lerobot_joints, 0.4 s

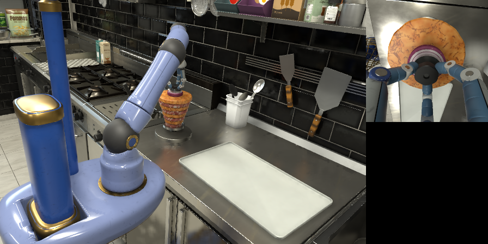R joints -10 44 52 58 -33 91 77, 516 314 260, 0 0 -100, 90 -43 0, 31, tips 0 -24 146, 20 12 146, -20 12 146. Torso joints 592. Base. Camera -312 -729 673, 59 69 -41, 78 -63 6
{"j1.pos": -10.3, "j2.pos": 44.2, "j3.pos": 51.7, "j4.pos": 58.1, "j5.pos": -33.2, "j6.pos": 90.8, "j7.pos": 77.3, "grip.pos": 21, "thumb_x.pos": 0.0, "thumb_y.pos": -23.8, "thumb_z.pos": 145.6, "index_x.pos": 19.5, "index_y.pos": 12.1, "index_z.pos": 145.7, "middle_x.pos": -19.6, "middle_y.pos": 12.1, "middle_z.pos": 146.1, "t1.pos": 591.6, "forward.pos": 0.0, "left.pos": 0.0, "turn_left.pos": 0.0}

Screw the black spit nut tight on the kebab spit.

{"j1.pos": -13.9, "j2.pos": 41.4, "j3.pos": 42.2, "j4.pos": 58.3, "j5.pos": -26.4, "j6.pos": 89.0, "j7.pos": 126.6, "grip.pos": 11, "thumb_x.pos": 0.0, "thumb_y.pos": 4.4, "thumb_z.pos": 129.1, "index_x.pos": -13.5, "index_y.pos": -8.9, "index_z.pos": 120.7, "middle_x.pos": 14.6, "middle_y.pos": -10.5, "middle_z.pos": 120.1, "t1.pos": 592.1, "forward.pos": 0.0, "left.pos": 0.3, "turn_left.pos": 0.0}
